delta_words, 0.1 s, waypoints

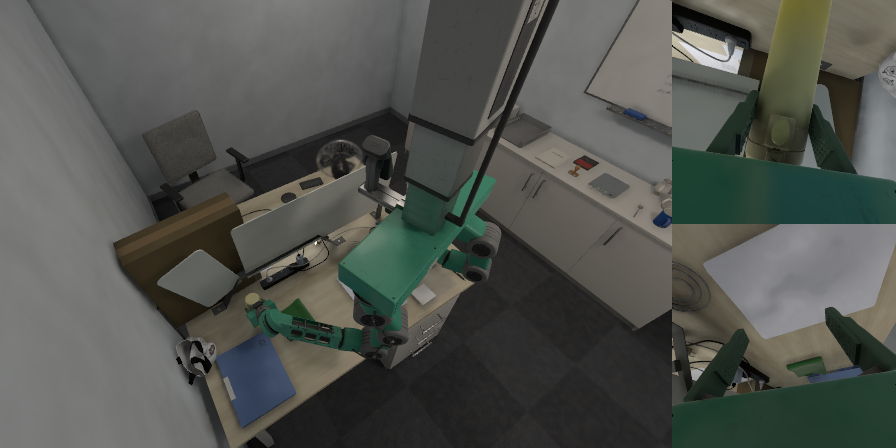R 168 1330 891, -27 95 -14, 45 0 -89, 104. L -356 1272 656, -50 62 60, -77 0 -64, 60. Base. Camera 2219, -1 75 66, 100 1 0

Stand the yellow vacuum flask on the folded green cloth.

R right 0 tipaway 0 L right 76 down 2 away 13 tipaway 0 close 10 B500500500
